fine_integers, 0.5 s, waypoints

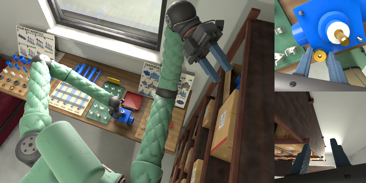R 423 -305 1091, -63 -76 -13, 4 -19 98, 40. L 574 179 114, 0 0 -100, -50 -87 0, 31. Base. Camera 46 -250 1482, 49 23 -84, 44 -90 1
42268,-30497,109076,16767,-4629,-6268,4047,57418,17871,11376,-30320,8080,-62,3075,0,0,0

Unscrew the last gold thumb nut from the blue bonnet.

42277,-30500,109088,16769,-4631,-6268,4047,57488,17849,11443,-28554,13087,6,1475,0,2,0
